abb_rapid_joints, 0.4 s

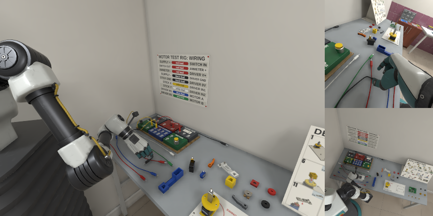R joints -26 25 111 -13 -108 153, 177 -471 57, 20 -28 -94, -78 -63 2, 18, tips 15 24 125, 15 70 126, 7 43 73, -10 40 66, -21 40 59. Torso joints 452. Base. Camera -459 -511 580, 91 -7 -41, -11 -99 -7
MoveAbsJ [-26.2,25.0,111.0,-12.9,-108.0,153.0], vmax, fine, tool0;
g_MoveTo 17.9;
Set_thumb [15.3,23.8,124.9];
Set_index [14.8,70.4,125.8];
Set_middle [6.6,43.0,73.5];
Set_ring [-10.1,40.3,66.1];
Set_little [-21.3,39.5,59.1];
Set_torso [452.0];
Set_base [0.0,0.0,0.0];

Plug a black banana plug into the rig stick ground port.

MoveAbsJ [-25.4,24.6,109.8,-12.4,-107.1,153.8], vmax, fine, tool0;
g_MoveTo 18.3;
Set_thumb [15.3,23.6,124.4];
Set_index [14.9,70.4,125.6];
Set_middle [6.6,43.5,73.0];
Set_ring [-10.2,39.6,66.0];
Set_little [-21.2,39.9,58.7];
Set_base [0.1,0.0,0.0];
